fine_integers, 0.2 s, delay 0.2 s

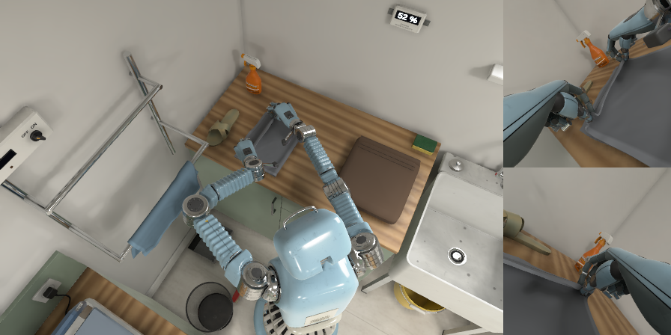R 843 -112 948, 40 12 -91, 87 25 42, 0, tips 15 76 127, 27 89 127, 8 92 127, -10 64 58, -22 62 51. L 669 67 949, 12 1 -99, -99 -6 -12, 0, tips 16 -87 123, 26 -101 127, 6 -101 126, -10 -64 58, -22 -62 51. Camera -141 201 2327, 47 -9 -88, -25 -97 -4
84266,-11172,94761,17058,22698,4975,0,1451,7581,12717,2662,8901,12657,789,9196,12703,-983,6421,5794,-2170,6221,5102,66883,6696,94853,-22247,20855,-1242,0,1615,-8724,12345,2644,-10057,12661,572,-10065,12606,-986,-6411,5778,-2207,-6247,5058

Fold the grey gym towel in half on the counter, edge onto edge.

85744,-9601,92911,17372,21860,5301,0,1822,10109,11617,2168,7882,12272,470,7694,12151,-1022,6439,5805,-2092,6162,5123,68476,8349,93082,-22254,20830,-1283,0,1831,-10225,11607,2385,-8919,12351,607,-9073,12270,-1018,-6422,5792,-2134,-6211,5061
